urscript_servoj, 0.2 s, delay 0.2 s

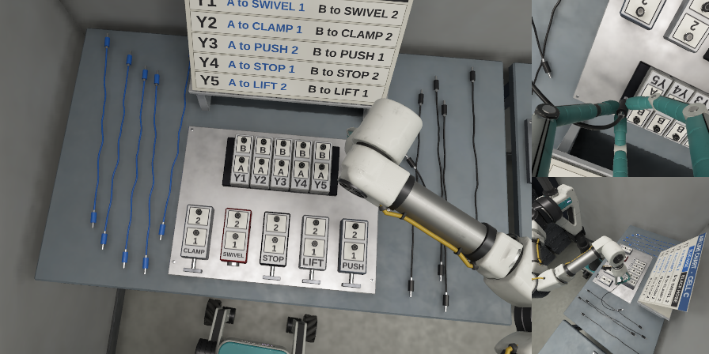R joints 80 41 -76 111 77 -96 -22, 594 -147 154, 12 0 -99, 2 100 0, 7, tips 0 -7 198, 12 7 198, -7 4 199. Torso joints 373. Base. Camera 304 -14 1083, 24 4 -97, 16 -99 -1
servoj([1.3910, 0.7172, -1.3246, 1.9327, 1.3452, -1.6824, -0.3835])
rq_move(245)
set_thumb([0.000, -0.007, 0.198])
set_index([0.012, 0.007, 0.198])
set_middle([-0.007, 0.004, 0.199])
set_torso([0.373])
set_base([0.000, 0.000, 0.0000])

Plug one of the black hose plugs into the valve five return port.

servoj([1.3611, 0.5580, -1.4249, 1.8244, 1.1186, -1.6182, -0.3439])
rq_move(255)
set_thumb([0.000, 0.004, 0.194])
set_index([-0.003, -0.002, 0.192])
set_middle([0.009, -0.005, 0.191])
